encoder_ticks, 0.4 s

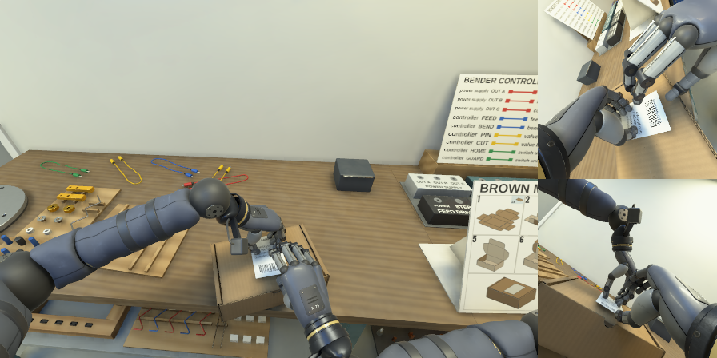R joints 48 41 -102 133 -55 -77 96, 430 -23 997, 78 31 -55, 51 19 84, 49, tips 15 15 125, 21 79 126, 4 79 125, -13 79 122, -28 81 110. L joints 64 31 -70 105 65 -64 2, 503 3 969, 6 1 -100, -40 92 -1, 29, tips 15 -25 124, 22 -70 125, 4 -69 125, -12 -70 122, -27 -72 109. Torso joints 732. Base. Camera 134 0 1457, 80 -1 -61, -1 -100 0
2595,2509,890,3564,1422,1169,3139,49,15,15,125,21,79,126,4,79,125,-13,79,122,-28,81,110,2774,2398,1256,3246,2793,1320,2068,29,15,-25,124,22,-70,125,4,-69,125,-12,-70,122,-27,-72,109,732,0,0,2048

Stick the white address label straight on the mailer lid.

2778,2699,945,3640,1776,1386,3120,60,15,10,124,21,84,125,4,84,125,-13,84,121,-27,87,110,2777,2404,1266,3244,2763,1314,2127,30,16,-25,125,21,-69,125,4,-70,125,-12,-69,122,-27,-72,109,732,0,0,2048
